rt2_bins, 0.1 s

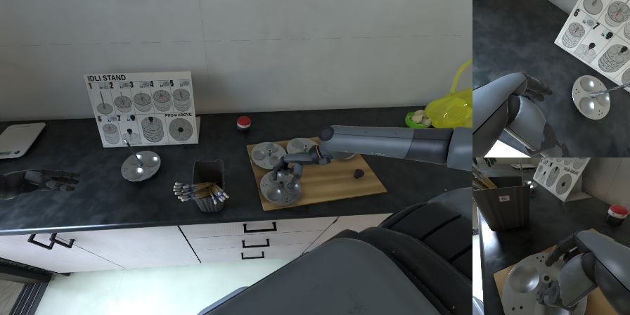R 391 -357 55, -23 45 -86, 93 36 -6, 23, tips 17 19 124, 26 73 125, 6 44 74, -13 40 67. L 625 273 149, -22 -79 -57, -81 -18 56, 96, tips 17 13 122, 29 -106 123, 6 -107 125, -18 -107 121. Camera 119 -34 655, 57 -28 -77, -44 -90 0

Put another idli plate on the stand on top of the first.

0 128 128 125 128 128 128 196 128 128 128 128 128 128 128 128 128 128 128 128 128 128 128 128 128 128 0 128 128 128 128 128 128 128 128 128 128 128 128
